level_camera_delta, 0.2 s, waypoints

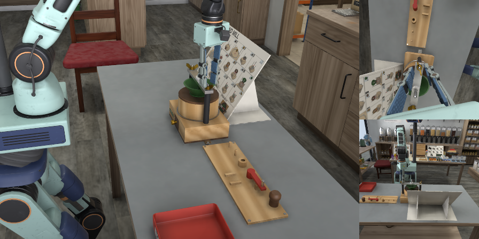R 104 495 1152, 0 100 0, -78 0 -63, 34. Base. Camera 1521, 1 49 87, 100 -2 0

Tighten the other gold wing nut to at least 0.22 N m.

R499511500500498500500
